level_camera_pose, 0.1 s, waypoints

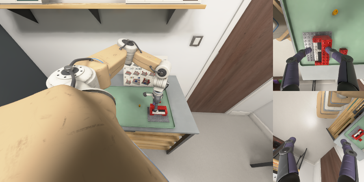R 332 194 -108, 0 100 0, -53 0 84, 126, tips 0 -74 146, 0 74 147. L 126 550 375, 0 100 0, 5 0 100, 38, tips 0 27 146, 0 -27 147. Base. Head 58 46. Camera 651, 0 72 70, 100 0 0
R583549223500600500447500584126t500500500i500500500 L532637344500600500505500600038t500500500i500500500 B500500500 E500500

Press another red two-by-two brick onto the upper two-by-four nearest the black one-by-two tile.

R583548223 L531639344499600498504502600037t500498500
